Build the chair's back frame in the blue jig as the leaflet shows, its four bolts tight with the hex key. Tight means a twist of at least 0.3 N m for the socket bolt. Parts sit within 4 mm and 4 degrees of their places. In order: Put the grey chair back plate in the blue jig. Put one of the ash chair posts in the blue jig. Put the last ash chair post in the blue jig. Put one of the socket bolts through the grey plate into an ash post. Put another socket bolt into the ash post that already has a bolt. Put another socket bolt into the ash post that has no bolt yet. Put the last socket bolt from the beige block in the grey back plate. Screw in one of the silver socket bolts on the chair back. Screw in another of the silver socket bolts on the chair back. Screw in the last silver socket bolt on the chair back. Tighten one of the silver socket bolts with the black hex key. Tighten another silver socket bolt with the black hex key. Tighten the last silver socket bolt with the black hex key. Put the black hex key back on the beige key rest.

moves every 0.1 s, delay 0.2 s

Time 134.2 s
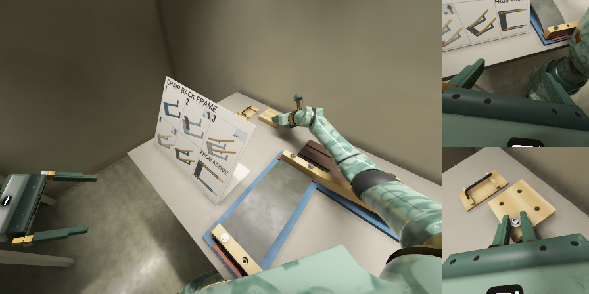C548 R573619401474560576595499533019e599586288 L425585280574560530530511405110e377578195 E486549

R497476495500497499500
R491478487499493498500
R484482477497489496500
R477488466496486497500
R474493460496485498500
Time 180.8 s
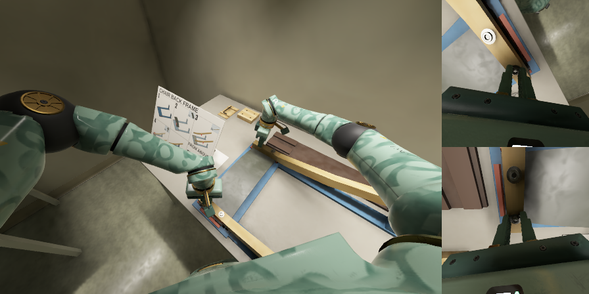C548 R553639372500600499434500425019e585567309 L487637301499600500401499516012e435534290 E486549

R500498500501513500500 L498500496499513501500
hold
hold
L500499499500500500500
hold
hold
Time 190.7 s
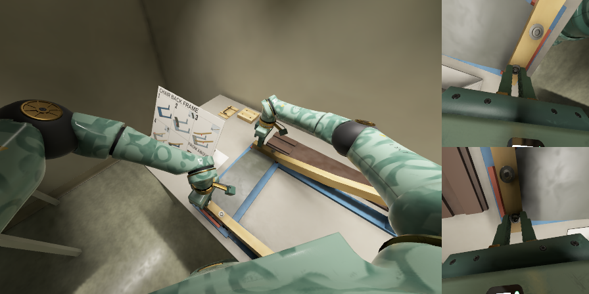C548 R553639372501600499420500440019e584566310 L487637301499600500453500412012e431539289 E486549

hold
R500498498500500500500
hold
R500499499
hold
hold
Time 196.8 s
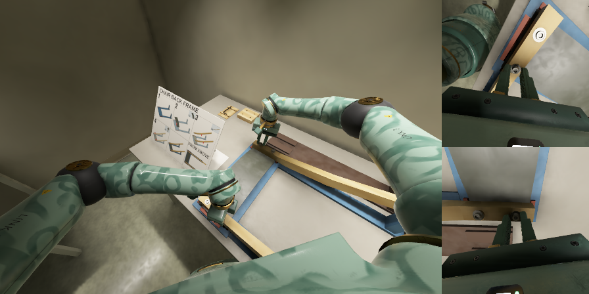C548 R553637372500600500410500544019e585553314 L500636289498600499534501594019e430570282 E486549

R500499500500545500500 L500500499500543500500
R500499500500556500500 L500500499500554500500
R500499500500558500500 L500500498500556500500
R500499500501558500500 L500501498500556500500
R500499500501559500500 L500501498500557500500
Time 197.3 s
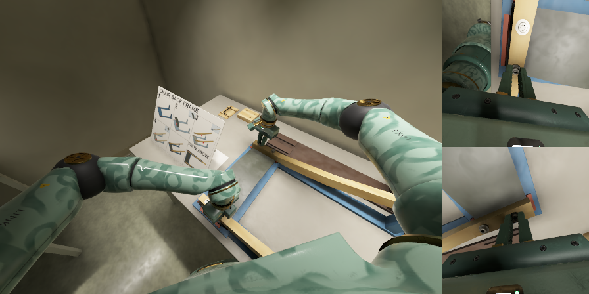C548 R553637373500600500464500593012e585554314 L500636289498600500588502547012e432562286 E486549

R500499500500558500500 L500501498500556500500
R500499500500558500500 L500501498499556500500
R500499500500559500500 L500501498499557500500
R501499500501559500500 L500501498500557500500
R501499500501559500500 L500501498500557499500
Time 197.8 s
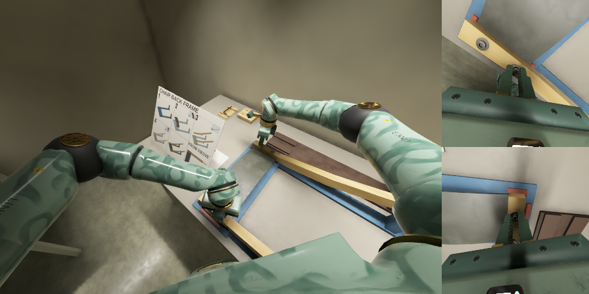C548 R553637373500600500557500582012e585556313 L500636289498600499590501457012e436552289 E486549

R501499499500558500500 L500501498499556499500
R500499499500558500500 L500501497499556500500
R500499499500559500500 L500501497499557500500
R500499499500558500500 L500501497499556500500
R500499499500558500500 L500502496499556499500
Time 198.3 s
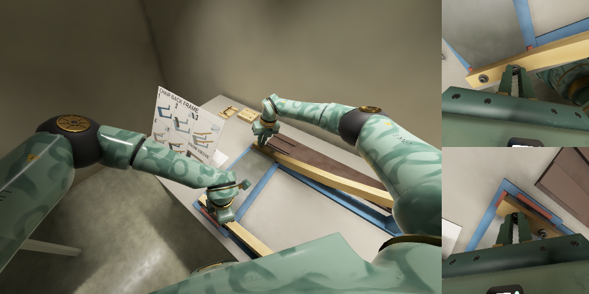C548 R553637373500600501599500489011e586558312 L500636289498600500509500400012e440543290 E486549

R500499500500558500500 L500502496499556499500
R500499500500558501500 L500502496499556500500e502500500
R500499500501558500500 L500502496499556500500e501503500
R500499500501558500500 L500501496499556500500e499505500
R500499500500559500500 L500502495499557500500e501501500
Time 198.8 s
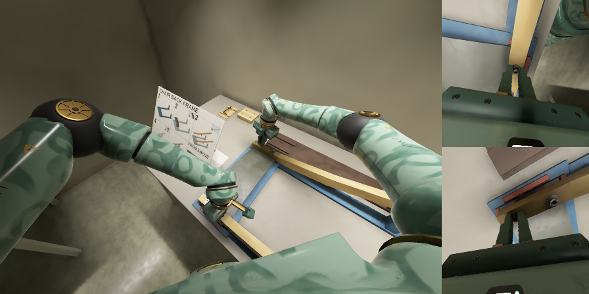C548 R553637372500600500529500404011e586561311 L500636290498600500414499449012e443539290 E486549

R500498500500559500500 L500502496498557500500e499503500
R499498501500558500500 L499502496498556500500e501501500
R499498501501554501500 L499502498499552500500e501500500
R500498501501535501500 L500502498500534500500
R500498501501513500500
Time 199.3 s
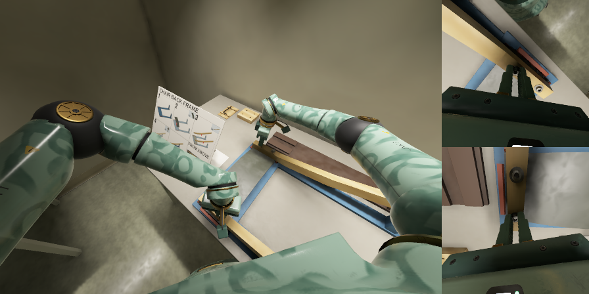C548 R553637372500600500431500428011e586564311 L500636289498600500411499547011e443539290 E486549

L500502498499502500500
hold
hold
R500499500500500500500 L500500500500500500500
hold
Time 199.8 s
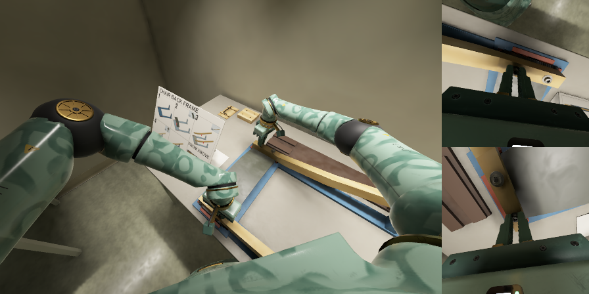C548 R553637372500600500423501437011e586565310 L500636289498600500418499557011e443539290 E486549

hold
hold
R500499500501475500508 L500501499500476500508
R500499501500450500500 L500501498500452501500
R500499501500440500500 L500502498500442501500
R500499500500440500500 L501500500501442500500
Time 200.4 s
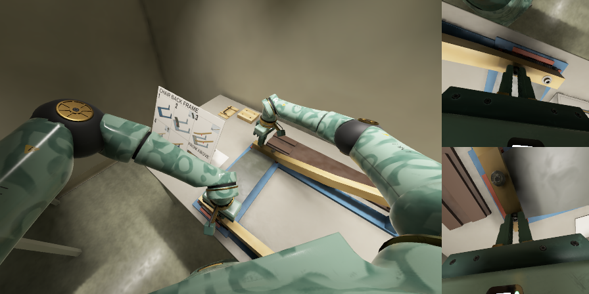C548 R553637372500600501440501420019e586563311 L500636289498600499407499537019e442541290 E486549

R500500499500440500500 L500500500501443500500
R500500499500440500500 L500500500500443500500
R500500500501439500500 L500500500500442501500
R500499499501440500500 L500500500500443501500
R500499499500441499500 L500500500501443500500
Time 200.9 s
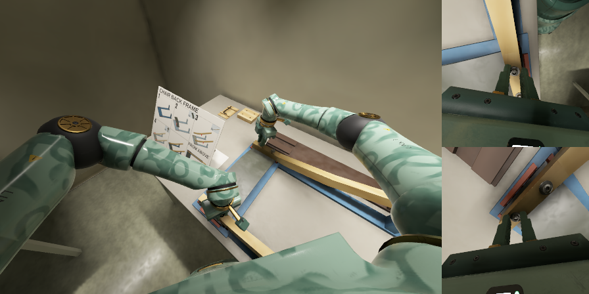C548 R553637373500600501554501416019e586560312 L500636289498600499429498429019e438549289 E486549

R500500499500440499500 L500499500501443500500
R499500500500440500500 L500499500500443501500
R500499500500440500500 L501500500500443501500
R501499500500440500500 L501500500501443500500e493522493
R500499500500440500500 L500499500501442500500
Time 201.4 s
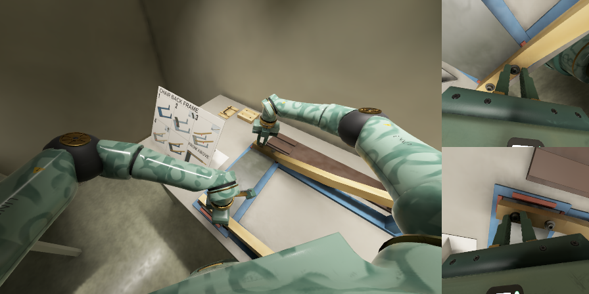C548 R553637373500600500600500498019e586558313 L500636289498600499515499401019e434557287 E486549

R499500499500440500500 L500499499500443500500
R500500499500441500500 L500500500500443500500
R500500499500441500500 L500500500501443501500
R500499500500441500500 L500500500501444501500e499513495
R500500499500440500500 L500500499500443500500e500506497
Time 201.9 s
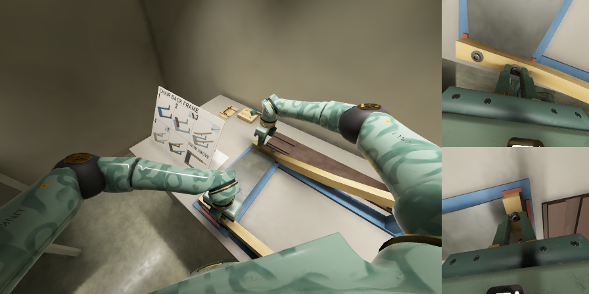C548 R553637373500600501547499588019e585555313 L500637289499600499593501464019e431568283 E486549

R500500500500440500500 L500500499500443500500e500500500
R500499500500440500500 L500500500500443500500e501500500
R500499499500440500500 L500500500500443500500e501500500
R500499499500441500500 L500499500500443500500e501500500
R500500499500444500500 L500499499500447501500e501499501
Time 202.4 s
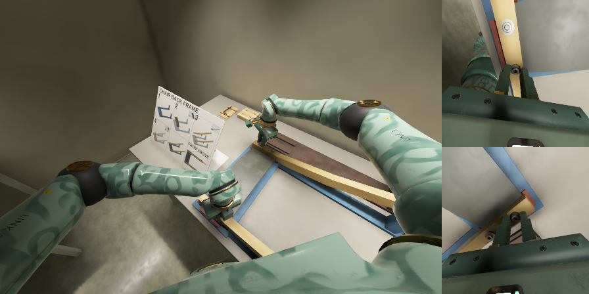C548 R553637373500600501443499582019e585553314 L500637289498600499578502563019e430570282 E486549

R500500500500464500500 L500500499500467500500
L500500499500488500500
hold
L500499500500500500500
R500499499500504500490 L500499500500504500490
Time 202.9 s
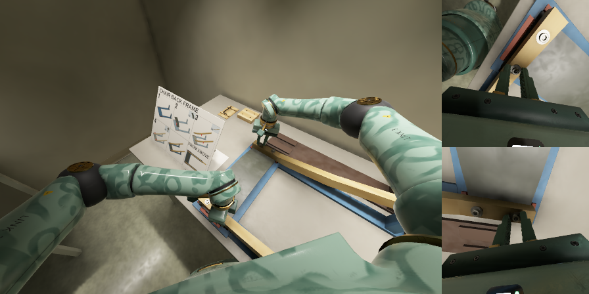C548 R553637373500600501405500531019e584553314 L500637289498600499527501596019e431570282 E486549

R500499499500522500500 L500500500500522500500
R500500500500543500500 L500500499500541500500
R500500500500553500500 L500500499500550500500
R500500500500555500500 L500501499500552500500
R500500500500556500500 L500501498500553500500
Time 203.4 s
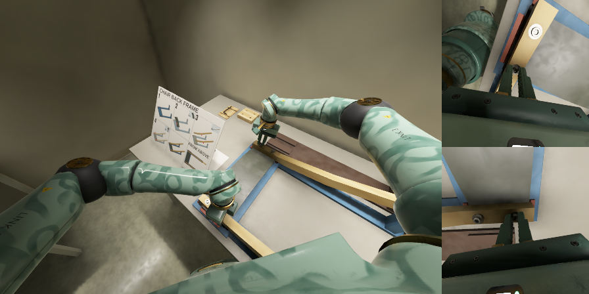C548 R553637373500600501426500567011e585553314 L500636289498600500562501578011e432565285 E486549

R500500500500556500500 L500501498499553500500
R500500500500555500500 L500501498499553500500
R500500500501555500500 L500501498500553500500
R500500500501556500500 L500501498500553499500
R500500500500555501500 L500501498499552500500
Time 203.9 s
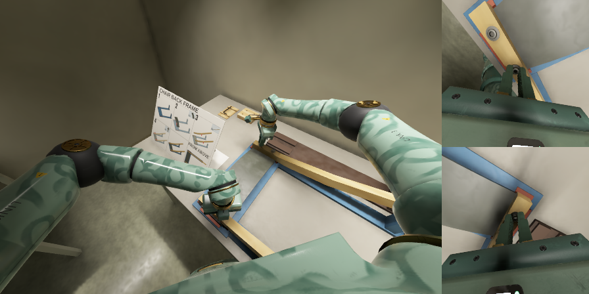C548 R553637373501600500528500596011e585555314 L500636289498600500599502483011e435555288 E486549

R500500500500556501500 L500501498499553500500
R500500500500555500500 L500501498499552500500
R500500500500556500500 L500501497499553499500
R500500500500556500500 L500502497499553499500
R500500500501555500500 L500502497499553500500
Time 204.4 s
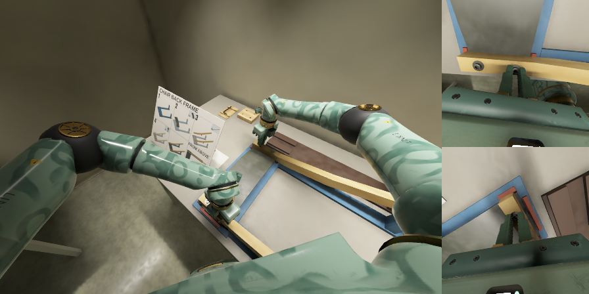C548 R553638373500600500593500536011e585557313 L500636289498600500552501414011e438547290 E486549

R500500500501554500500 L500502497499553500500
R501499500500555500500 L500502496499552499500
R500499500500556500500 L500502496499552499500
R500499500500556500500 L500502496499553500500e504498500
R500499501500555500500 L500502496499553500500e502501500
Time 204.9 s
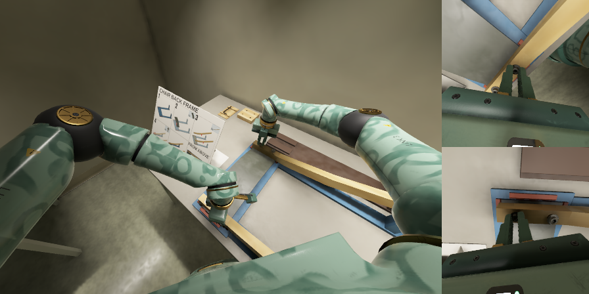C548 R553638372500600500580500440011e586559312 L500636289499600500459500409011e443540290 E486549

R500499501500555500500 L500502496499553500500e499504500
R501499501501555500500 L500502496499552500500e501502500
R501499501501556500500 L500502496498552500500e500502500
R501499501500556500500 L499502496498553500500e500502500
R500499501500556500500 L499502496499553500500e498504500
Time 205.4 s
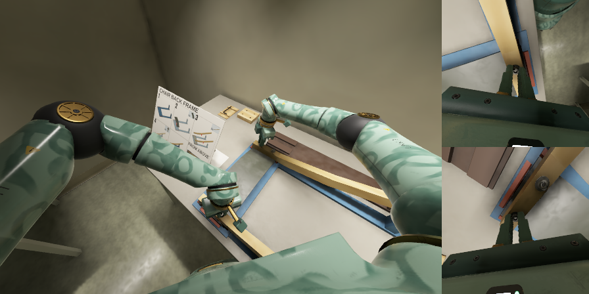C548 R553638372500600500491500400011e586562311 L500636290498600501402498482011e443539290 E486549

R500499501501552500500 L499502496499549500500e499503500
R501499501501533500500 L499502496499532500500e500502500
hold
hold
R501499501501500500500
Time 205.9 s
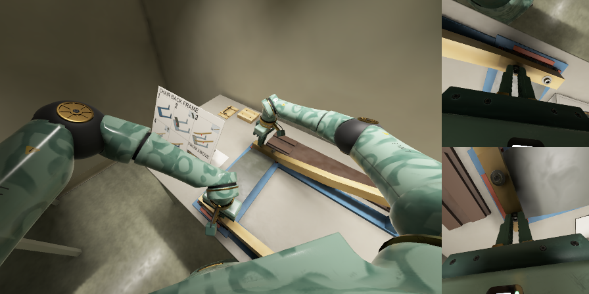C548 R553638372500600500422500437011e586564311 L500636290499600501417498555011e443540290 E486549

hold
hold
R500499500500500500500 L500500500500500500500
hold
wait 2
R500499500501476500508 L499501498499478501508
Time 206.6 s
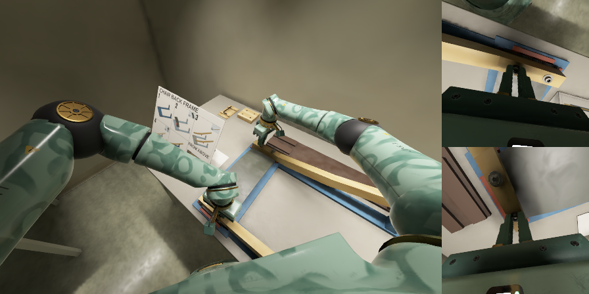C548 R553638372500600500421500438011e586564311 L501636290499600501417499556011e443540290 E486549

R500499500501454499500 L499501496499456501500
R500500500500445499500 L499501497499448500500
R500499500500445500500 L500500499500448500500
R500500499500444500500 L500500500501447501500
R500500499500445500500 L501500500501447501500
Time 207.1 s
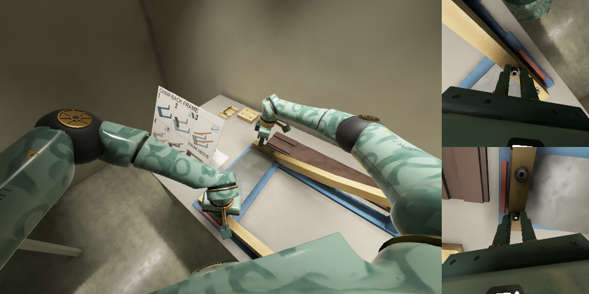C548 R553637373500600501493501400019e586562311 L500636289498600499402498481019e440544290 E486549

R500500499500444500500 L501500500500447500500
R500499500500444500500 L500500500500448500500
R500499500500445500500 L500500500500448500500
R500500499500445500500 L500499500501448501500
R500500500501445500500 L500499500501448501500
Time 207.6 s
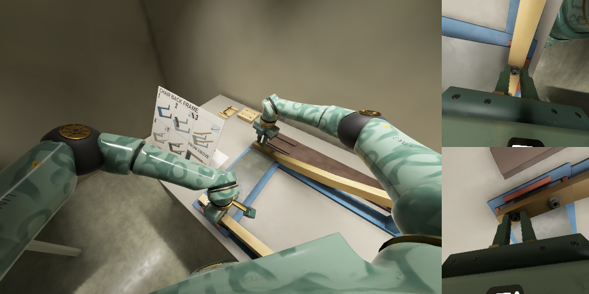C548 R553638372500600500576500435019e586559312 L500637289498600499452498412019e436552289 E486549

R500499500501445500500 L500500499501448500500e492520494
R500499499500445499500 L500500499500448500500
R500499499500445499500 L500500500500448500500
R500500500500445500500 L501500500501447500500
R500500500500445500500 L501500500501447501500
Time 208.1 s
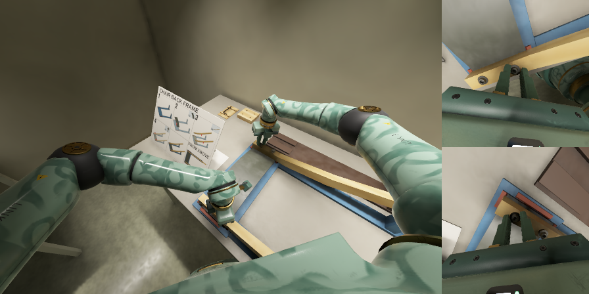C548 R553638373501600501596499529019e585557313 L500637289498600499544500410019e432562286 E486549

R500500499500445500500 L500499500500448501500
R499499499500444500500 L500499500500448500500
R500499500500444500500 L500500500501447500500e498511495
R500499500500445500500 L500500499501448500500e500503499
R501500499500445500500 L500500499500448500500e500499501
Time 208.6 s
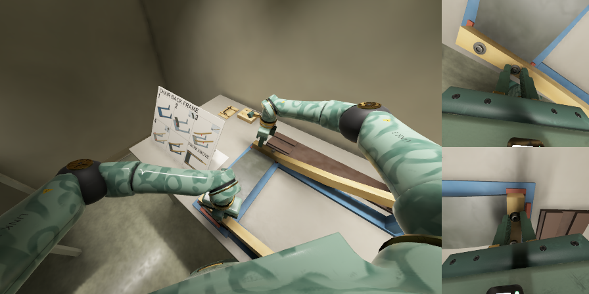C548 R553638373500600501525499597019e585555314 L500637289498600499599502486019e431570283 E486549

R500500499500445500500 L500500500500448500500e500501500
R500500500500444500500 L500499500500447500500e500502499
R499499500500445500500 L500499499500448500500e500500500
R500499499500445499500 L500500499500448500500e501499501
R500500499500448499500 L500500500500451500500e500502499
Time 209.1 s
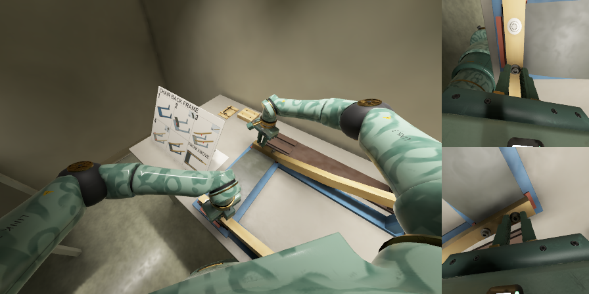C548 R553638373500600501424499565019e585553314 L500637289498600500561501579019e431570282 E486549

R500500500500467500500 L500500500500469500500
R500499500500488500500 L500500500500489500500
hold
L500499499
R500500499500504500490 L500499499500503500490
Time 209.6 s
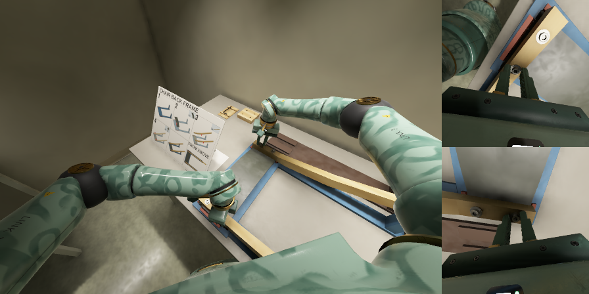C548 R553638373500600501405500530019e584553314 L500637289498600500528501596019e431571282 E486549

R500500499500523500500 L499499499500521500500
R500500499500543500500 L499500499499541500500
R500500499500553500500 L499500499500551500500
R500500499500556501500 L499500499500553500500
R500500500500556501500 L500500499500554500500
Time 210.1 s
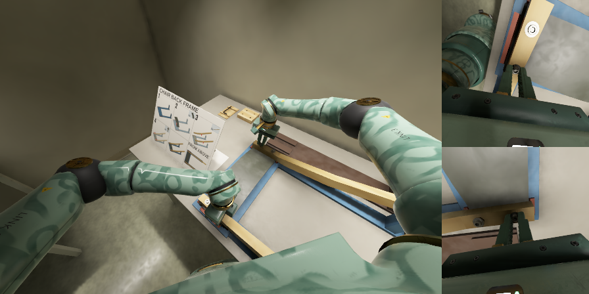C548 R553638373501600501440500580012e584553314 L500637289499600499576501565013e431566284 E486549

R500499500500556500500 L500500499500554500500
R500499500500556500500 L500500499500553500500
R500499500500556500500 L500500499500552500500
R500499500500555501500 L500500499500552500500
R500499500501552501500 L500500499500550499500
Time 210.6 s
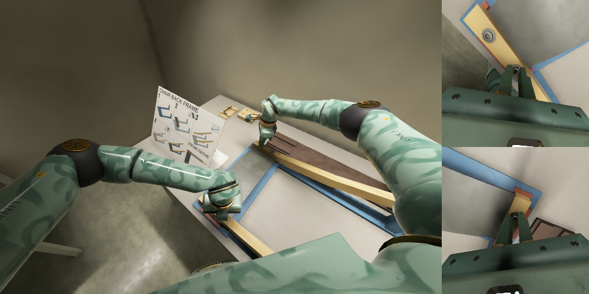C548 R553638372501600500538500593012e585555314 L500637289498600499597502474012e434556288 E486549

R500499500501540500500 L501500499500538499500
R500499500500527500500 L501500499500525500500
R500499500500520500500 L501500499500519500500
R500499500500518500500 L501500499500518499500
R500499500500518500500 L501500498499517499500
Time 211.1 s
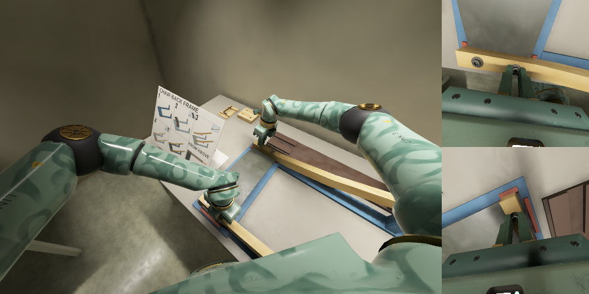C548 R553638372500600500582500558012e585556313 L500637289498600500569502428012e437550289 E486549

R500499500500520500500 L501500498499519500500
R500499500501533500500 L501500498500531500500
R500499500501544500500 L501500498500542499500
R500499500500539500500 L501500498499537499500
R500499500500527500500 L501500497499526500500
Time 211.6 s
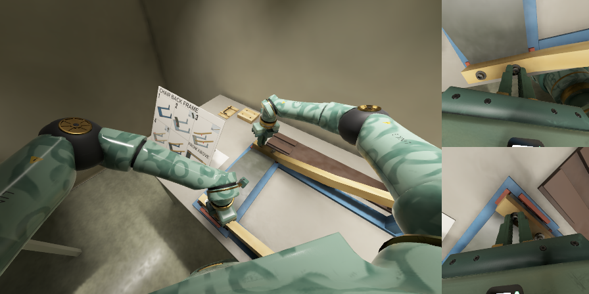C548 R553638372500600500600500501012e585557313 L500637289498600500519500402012e439546290 E486549

R500499500500520500500 L501500497499519500500
R500499500501518500500 L501500497499517499500
R500499500501517500500 L501500497499517499500
R500499500500520500500 L501500496499520500500
R500499500500533500500 L501500496499531500500
